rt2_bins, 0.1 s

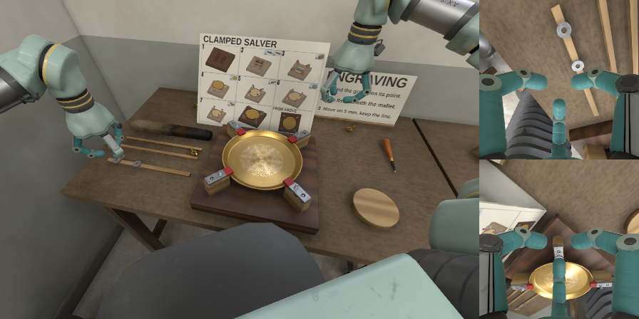R 486 -426 978, 0 1 -100, -95 31 1, 34, tips 0 -25 132, 22 12 132, -21 13 132. L 554 198 888, -1 1 -100, 91 -41 -1, 34, tips 0 25 132, 21 -12 132, -22 -12 132. Base. Head -17 49. Camera 100 -24 1283, 63 -20 -76, -30 -95 0

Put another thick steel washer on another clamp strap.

0 132 107 122 128 127 136 195 128 128 128 128 128 128 128 128 128 130 125 121 128 128 124 194 128 128 128 128 128 128 128 128 128 128 128 128 128 128
